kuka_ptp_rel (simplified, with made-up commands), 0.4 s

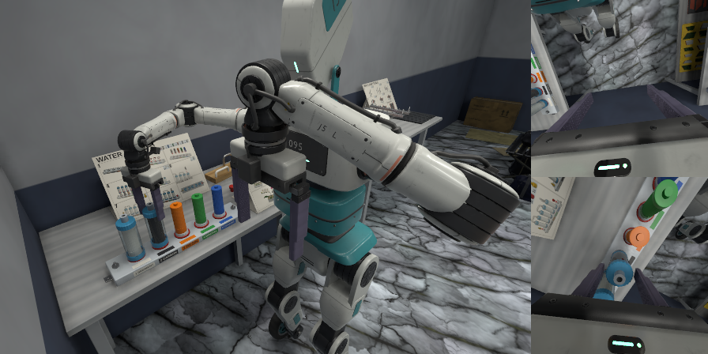R joints 94 67 -93 101 -88 91 -167, 450 -366 969, 0 0 -100, -36 93 0, 71. L joints 111 37 -74 98 112 -115 68, 406 170 1186, 0 0 -100, 0 100 0, 128. Torso joints 392. Base. Camera 669 468 1516, -58 -66 -48, -74 67 -2

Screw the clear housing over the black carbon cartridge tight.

R: GRIP(65.3)
